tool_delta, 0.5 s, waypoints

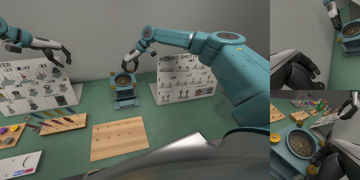R -26 381 447, 0 100 0, -99 0 -16, 32, tips 15 24 125, 21 70 126, 4 70 126. L -358 283 385, 0 100 0, -57 0 -82, 19, tips 15 -30 125, 21 -64 126, 4 -64 125. Base. Head -19 53. Camera 536, 0 80 60, 100 0 0

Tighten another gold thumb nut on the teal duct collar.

R500500500500500500486t500504500i500490500m500490500 L500500500500500500501t500500500i500500500m500500500 B500500500 E501500
